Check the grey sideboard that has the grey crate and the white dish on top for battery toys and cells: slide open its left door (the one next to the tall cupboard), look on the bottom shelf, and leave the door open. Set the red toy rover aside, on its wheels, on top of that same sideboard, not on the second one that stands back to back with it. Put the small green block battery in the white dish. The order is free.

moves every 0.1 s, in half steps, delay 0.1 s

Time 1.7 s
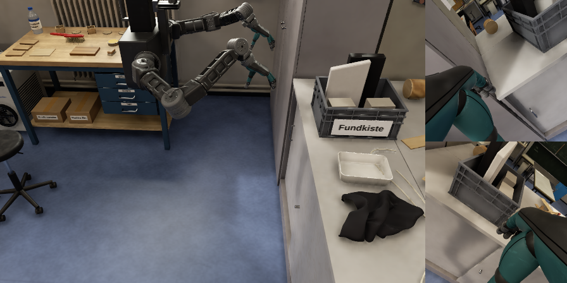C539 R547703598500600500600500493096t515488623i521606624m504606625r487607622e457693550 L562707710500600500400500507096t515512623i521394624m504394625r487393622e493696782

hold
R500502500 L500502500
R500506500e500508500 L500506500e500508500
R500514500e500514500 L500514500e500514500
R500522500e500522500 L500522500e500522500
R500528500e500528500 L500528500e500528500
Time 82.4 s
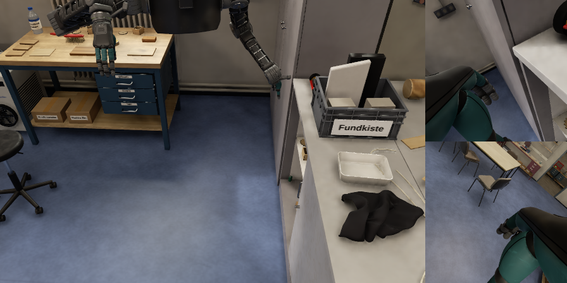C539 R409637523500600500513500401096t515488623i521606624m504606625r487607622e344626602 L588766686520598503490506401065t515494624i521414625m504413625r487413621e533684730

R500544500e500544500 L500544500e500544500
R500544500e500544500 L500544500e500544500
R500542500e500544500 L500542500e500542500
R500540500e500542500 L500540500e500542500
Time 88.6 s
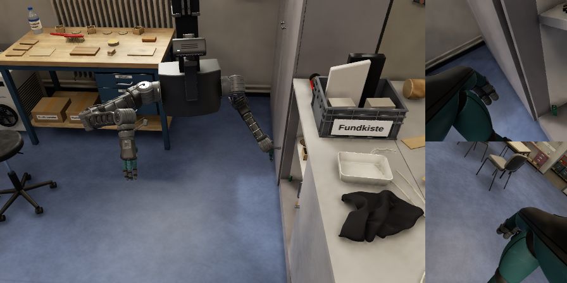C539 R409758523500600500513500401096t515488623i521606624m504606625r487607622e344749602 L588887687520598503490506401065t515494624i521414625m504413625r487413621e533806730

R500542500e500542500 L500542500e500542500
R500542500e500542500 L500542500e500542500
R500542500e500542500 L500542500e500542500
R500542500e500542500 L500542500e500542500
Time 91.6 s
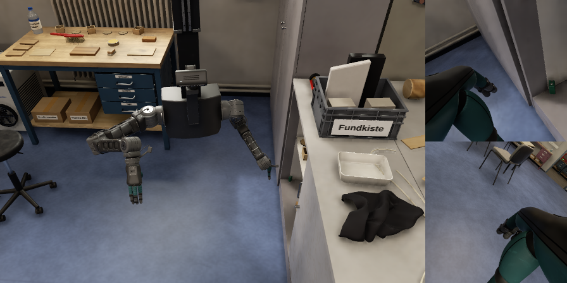C539 R409795523500600500513500401096t515488623i521606624m504606625r487607622e344786601 L588924686520598503490506401096t515512623i523396625m507394625r490461570e533844730

L502502501502506501500i500501500
L503506499504512505500t500495501m500501500
L504510500507518508500t500499500
L504512500509526509500t500497501i500503501m500503500
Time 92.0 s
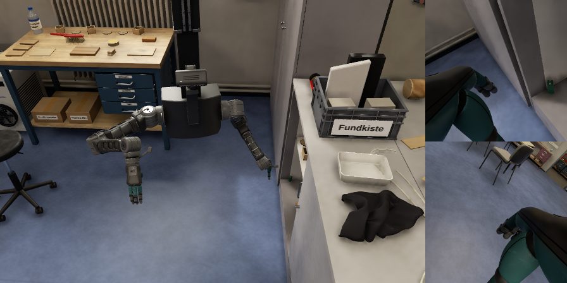C539 R409795523500600500513500401096t515488623i521606624m504606625r487607622e344786601 L589924686519598504485507401096t515510624i524397625m507395625r490460566e534843731

L504514500510530510500t500493502i500506501m500506500r500500498
L504514500509532512500t500496501i500504500m500505500r500501500
L505514498509534512500t500499500i500499500m499500500r500500501e536484509
L504514500509534512500t500491501i500502500m500504500r500500499e537482507
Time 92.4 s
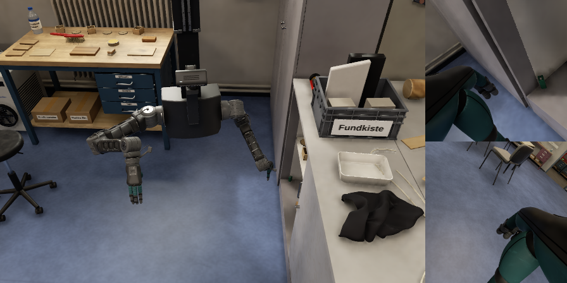C539 R409795523500600500513500401096t515488623i521606624m504606625r487607622e344786601 L589927687513599507465512407087t515504625i523403626m506400625r490460565e539841732

L507514499509534512500t500498500i500504500m500505500r500499500e535484503
L505514498509532512500t500498499i500503499e531486501
L503516499509532512500i500502499m500505500r500500501
L504516502511534513500t500499499i500503500m500505500
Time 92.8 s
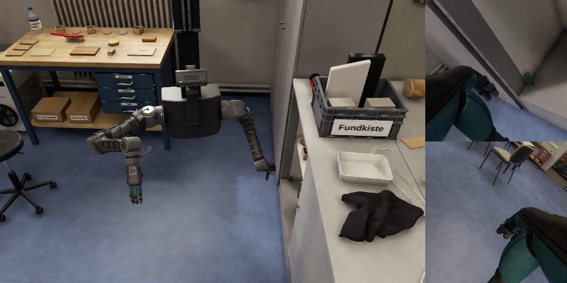C539 R409795523500600500513500401096t515488623i521606624m504606625r487607622e344786601 L590930686506599512442514420081t515501625i523405626m506405625r490459565e547838733

L504514502512534511500t500496500i500505500m500505500
L504514500510532510500t500495500i500505500m500505500
L505516498509532512500t500495500i500504500m500505500
L504516497509534512500t500496500i500505500m500505500e534484496
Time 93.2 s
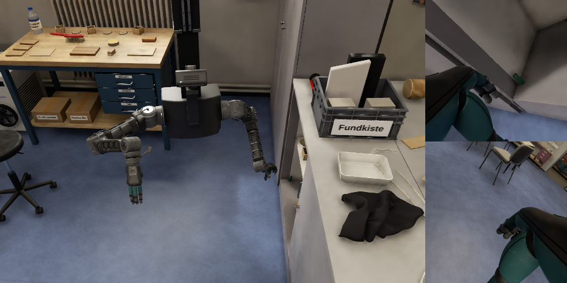C539 R409795523500600500513500401096t515488623i521606624m504606625r487607622e344786601 L591933687502598520423514437073t515498624i523410625m506411625r490460566e553835732

L503514499509534512500t500495500i500505500m500505500e534484496
L504514500509532512500t500495500i500505500m500505500e531484494
L504516500509532512500t500496500i500505500m500504500e529486493
L505516498510532510500t500496500i500505500m500504500
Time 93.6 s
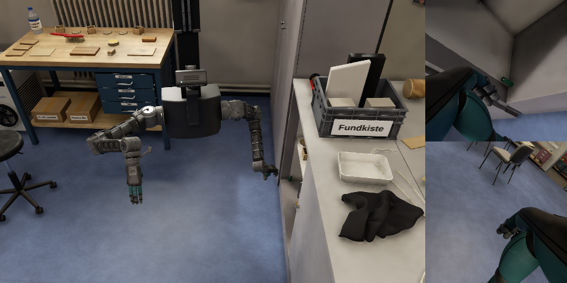C539 R409795523500600500513500401096t515488623i521606624m504606625r487607622e344786601 L592937687499596527409511459061t515492624i523416625m506417625r490460566e559832731

L507516499512532511500t500496500i500505500m500504500
L509514500513532509500t500496500i500505500m500505500
L513514501514532508500t500496500i500505500m500504500
L517516502515530506500t500496500m500503500
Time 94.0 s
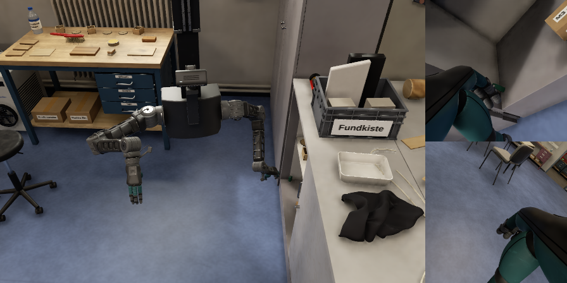C539 R409795523500600500513500401096t515488623i521606624m504606625r487607622e344786601 L593940687499594535402506482050t515487624i523422625m506422625r490460566e565830729

L521516507516530504500t500496500i500503500m500503500
L525518509518530501500t500496500
L529518514519528499500i500502500e524504477
L533522514521528495500t500490498i500505499m500505498r500500498
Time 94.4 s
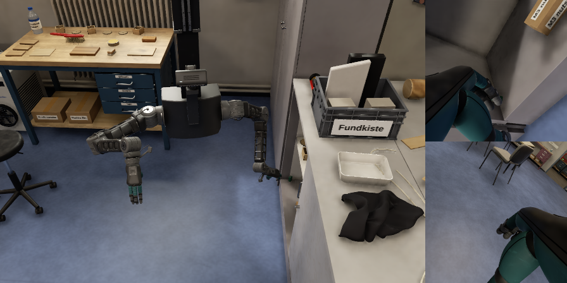C539 R409795523500600500513500401096t515488623i521606624m504606625r487607622e344786601 L598943689506589546400504505042t515483624i523426625m506426625r490460566e570830726

L538524514522528494500t500499500i501500500m500501500r500501500
L540524515522528494500t500495500i500503500m500503500r500500499
L540522515524526493500t500503501i500499501m500499501r500500501
L541522516524526493500t500495500i500503500m500502500
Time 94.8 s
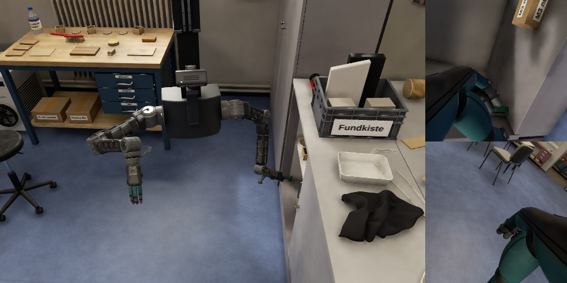C539 R409795523500600500513500401096t515488623i521606624m504606625r487607622e344786601 L606948693520580557404505526035t515478624i524428625m506429625r490460565e573832720

L540522515523528492500t499500500i500501500m500501500
L538524514523528492500t500494499i500503499m500503499r500500499
L537526516523526492500t499500500i500501500m501500500r500500501
L534522517522526494500t500496500i500502500m500501500r500500499
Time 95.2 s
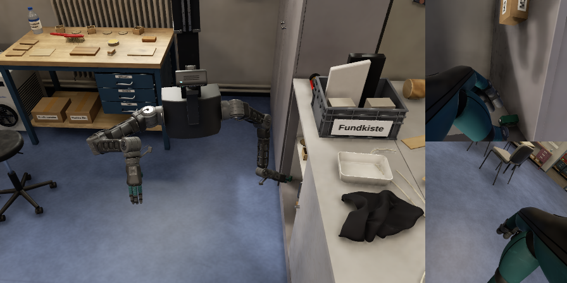C539 R409795523500600500513500401096t515488623i521606624m504606625r487607622e344786601 L615952696536567564411504546030t515475624i524431625m506431625r490460566e573837715

L532518517519524495500t500501500i500499500m500499500r500500501
L526516514514518496500t501496500i500502500m500502500r500500499
L518512510508510498500t500501500i500501500m500501500r500500501
L509506505505506498500i500501500
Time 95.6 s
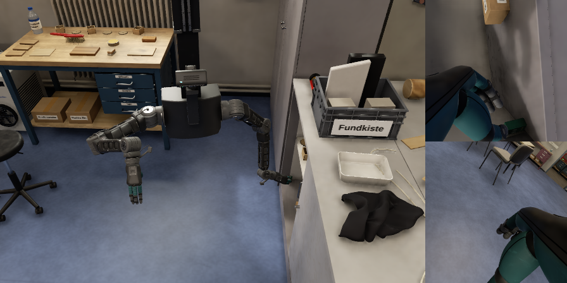C539 R409795523500600500513500401096t515488623i521606624m504606625r487607622e344786601 L623956699550556566420501560027t515473624i524432625m506431625r490460566e571842711

L504502502
hold
hold
hold
hold
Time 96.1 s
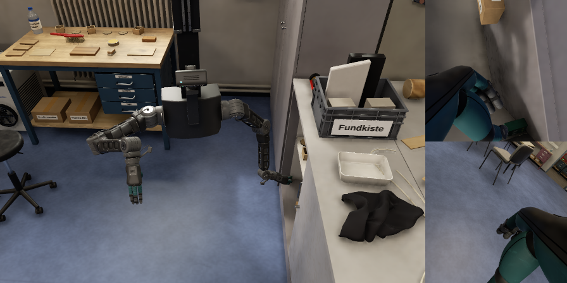C539 R409795523500600500513500401096t515488623i521606624m504606625r487607622e344786601 L624957700552554566422500562027t515474624i524433625m506432625r490460566e571842710

L502502501
L503504504500498500500
L506508506500496500500t501496500i500502500m500502500r500500499
L509512509498494499500t500501500i500499500m500499500
L512516511498494499500t500496500i500502500m500501500
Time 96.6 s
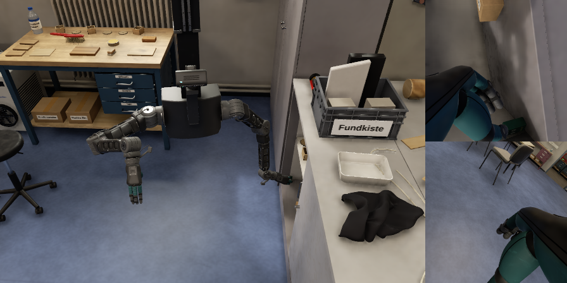C539 R409795523500600500513500401096t515488623i521606624m504606625r487607622e344786601 L625958701551554567420500561024t515472624i524433625m506433625r490460566e570843709

L513516514500494500500t500501500i500499500m500499500
L514516512500492500500t500496500i500502500m500502500
L514514512500492500500t500501500i500499500m500499500r500500501
L512512511500494500500t500496499i500502500m500501500r500500499
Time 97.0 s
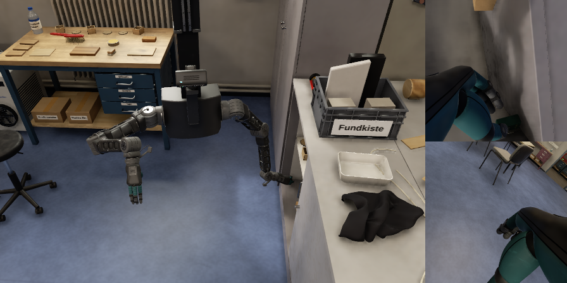C539 R409795523500600500513500401096t515488623i521606624m504606625r487607622e344786601 L628961704547555569417500556023t515471624i524434625m506433625r490460566e568847706

L512510511500494500500t500502500i500500501r500500501
L510508508i500501500
L504506505r500500501
L501502503
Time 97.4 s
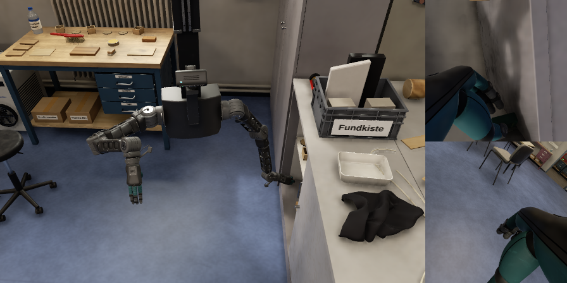C539 R409795523500600500513500401096t515488623i521606624m504606625r487607622e344786601 L630963706545554571415500553023t515472624i524435626m506433625r490460566e567849703

Li500499500
hold
hold
L502502501
hold
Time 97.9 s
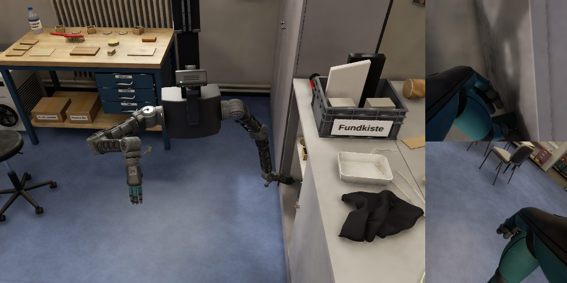C539 R409795523500600500513500401096t515488623i521606624m504606625r487607622e344786601 L630963706545555571416500554024t515472624i524434625m506433625r490460566e567849703

L504502502
L506502506
L507502508
L509500509
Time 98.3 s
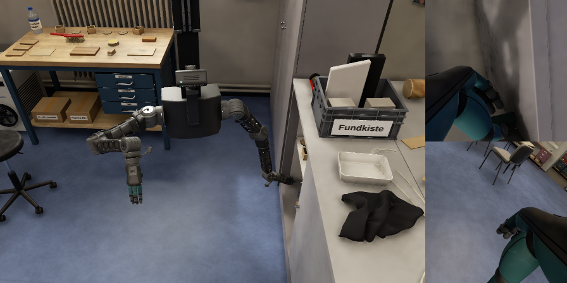C539 R409795523500600500513500401096t515488623i521606624m504606625r487607622e344786601 L631964707545555571416500554024t515472624i524434625m506433625r490460566e566850702

L510502510
L510502510
L507502508
L506502506
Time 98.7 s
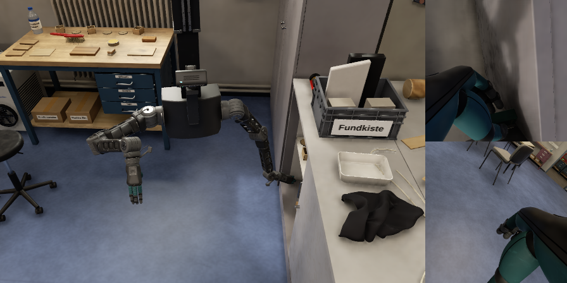C539 R409795523500600500513500401096t515488623i521606624m504606625r487607622e344786601 L633964709545555571416500554024t515472624i524434625m506433625r490460566e566850701

L504504505
L504502502
L502500501
hold
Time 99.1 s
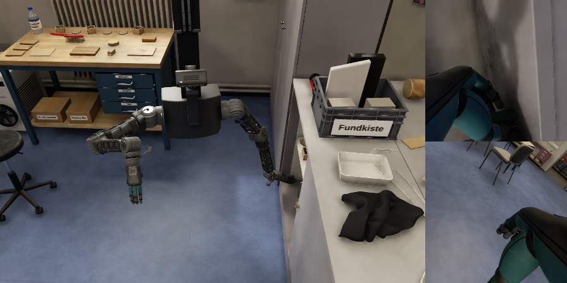C539 R409795523500600500513500401096t515488623i521606624m504606625r487607622e344786601 L634965710545555571416500554024t515472624i524434625m506433625r490460566e566851700

hold
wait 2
L499500502t500497500i500503500m500504500
L498500504t500496500i500502500m500501500r500500499
Li500504500m500503500
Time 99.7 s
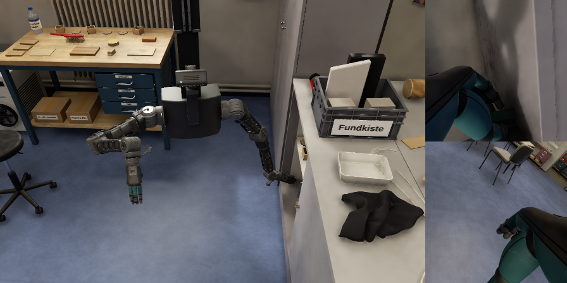C539 R409795523500600500513500401096t515488623i521606624m504606625r487607622e344786601 L634965710545555571416500554021t515471624i524435625m506435625r490460566e566851701

L499502502t500496500i500505500m500504500
Li500505500
Lt500501500i500503500m500499500r500500501
L499500502t501494498i499502499m500502499r500500499
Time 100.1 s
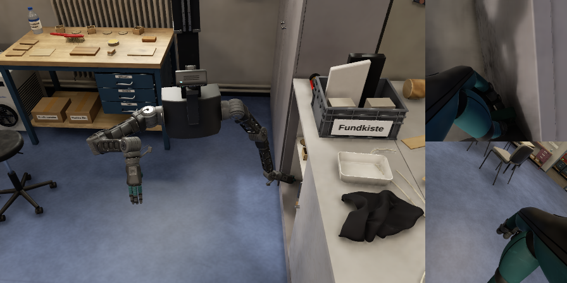C539 R409795523500600500513500401096t515488623i521606624m504606625r487607622e344786601 L634965710545555571416500554016t515469625i524439626m506438625r490460566e565851700

Lt501487496i499504498m500505498r500500497
R500500500 Lt502483494i499507497m500508497
Lt501485495i499508497r500500497
Li499509497r500500497
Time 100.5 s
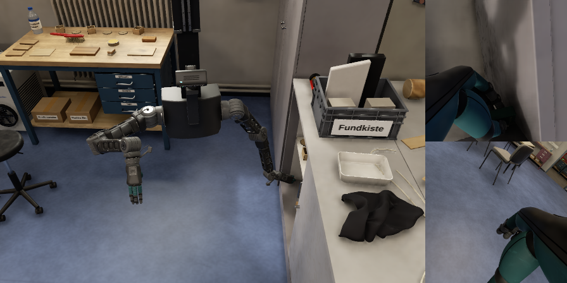C539 R409795523500600500513500401096t515488623i521606624m504606625r487607622e344786601 L633965711545555571416500554013t516466623i524439625m507438625r490460563e565851701

hold
Lr500500497
Lr500499497
L499498497
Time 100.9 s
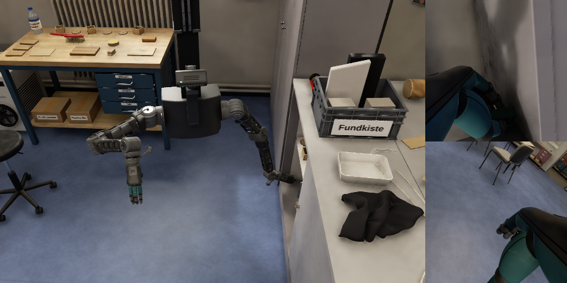C539 R409795523500600500513500401096t515488623i521606624m504606625r487607622e344786601 L633965711545555571416500554013t515466623i524439625m507438625r490460559e565851701

L497494494
L494490490r500499498
L493486484
L490484481
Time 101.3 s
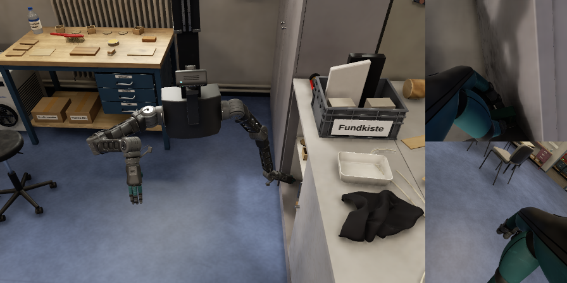C539 R409795523500600500513500401096t515488623i521606624m504606625r487607622e344786601 L632963709545555571416500554013t515466623i524439625m507438625r490458557e566850702

L487486479
L485484478
L485484478
L487484482
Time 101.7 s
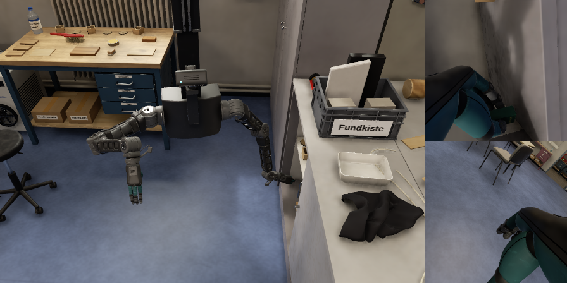C539 R409795523500600500513500401096t515488623i521606624m504606625r487607622e344786601 L629960704545555571416500554013t515466623i524439625m507438625r490458556e569847706

L488486484
L491490488
L496494491e508494498
L500496496
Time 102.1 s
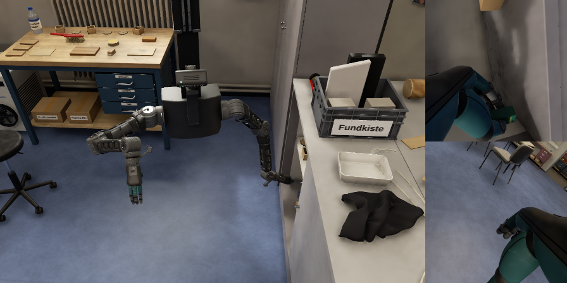C539 R409795523500600500513500401096t515488623i521606624m504606625r487607622e344786601 L627957701545555571416500554013t515466623i524439625m507438625r490458556e570844708

hold
L499500502500498500500
hold
L498500499
